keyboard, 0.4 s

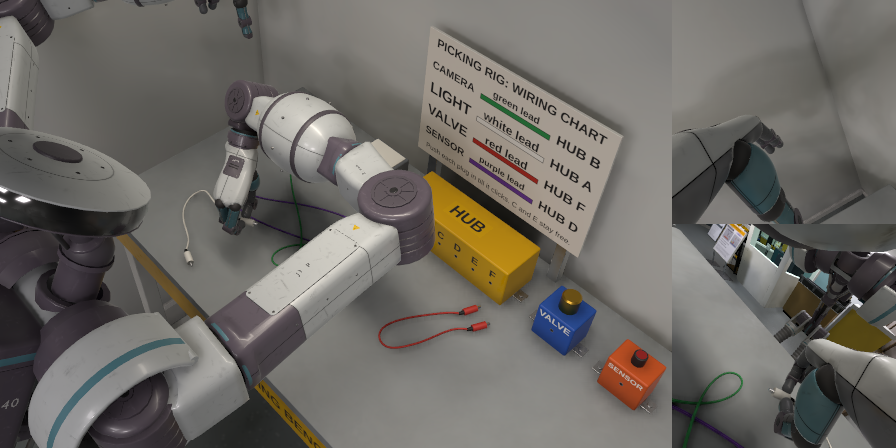R -197 1147 1041, -1 100 0, -42 0 -91, 0, tips 24 43 132, 27 70 135, 9 55 79. L -243 933 1465, 1 100 1, 66 0 -75, 119, tips 22 14 152, 30 -130 154, 6 -130 154. Base. Camera 1209, 0 74 67, 100 0 0

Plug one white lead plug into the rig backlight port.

R> d50 w10 q27
